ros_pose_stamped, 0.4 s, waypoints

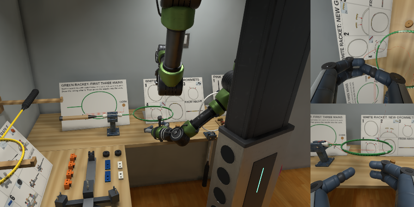R 414 97 911, 92 -30 -24, -28 -95 10, 29, tips 0 -23 130, 12 22 131, -12 22 131. L 598 -31 1078, 62 -25 -74, -67 34 -67, 0, tips 0 3 129, 12 -4 131, -12 -4 131. Base. Camera -555 660 1561, 79 -45 -42, -49 -87 3
right_pose: {position: {x: 0.4142, y: 0.0971, z: 0.9112}, orientation: {x: 0.783, y: -0.083, z: 0.604, w: 0.126}}
right_gripper: {position: 0.0288}
right_thumb: {thumb_x: 0.0000, thumb_y: -0.0235, thumb_z: 0.1296}
right_index: {index_x: 0.0115, index_y: 0.0224, index_z: 0.1306}
right_middle: {middle_x: -0.0115, middle_y: 0.0225, middle_z: 0.1308}
left_pose: {position: {x: 0.5985, y: -0.0307, z: 1.0784}, orientation: {x: -0.497, y: 0.791, z: -0.290, w: 0.208}}
left_gripper: {position: 0.0000}
left_thumb: {thumb_x: 0.0000, thumb_y: 0.0033, thumb_z: 0.1287}
left_index: {index_x: 0.0115, index_y: -0.0035, index_z: 0.1308}
left_middle: {middle_x: -0.0115, middle_y: -0.0037, middle_z: 0.1307}
base: {forward: 0.0000, left: 0.0000, turn_left: 0.000}

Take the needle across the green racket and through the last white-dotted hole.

right_pose: {position: {x: 0.4143, y: 0.0967, z: 0.9112}, orientation: {x: 0.783, y: -0.083, z: 0.604, w: 0.126}}
right_gripper: {position: 0.0289}
right_thumb: {thumb_x: 0.0000, thumb_y: -0.0236, thumb_z: 0.1290}
right_index: {index_x: 0.0115, index_y: 0.0220, index_z: 0.1303}
right_middle: {middle_x: -0.0115, middle_y: 0.0223, middle_z: 0.1301}
left_pose: {position: {x: 0.5931, y: -0.0090, z: 1.0713}, orientation: {x: -0.735, y: 0.593, z: -0.266, w: 0.195}}
left_thumb: {thumb_x: 0.0000, thumb_y: 0.0003, thumb_z: 0.1267}
left_index: {index_x: 0.0115, index_y: -0.0005, index_z: 0.1291}
left_middle: {middle_x: -0.0115, middle_y: -0.0004, middle_z: 0.1289}
base: {forward: -0.0001, left: 0.0000, turn_left: 0.000}
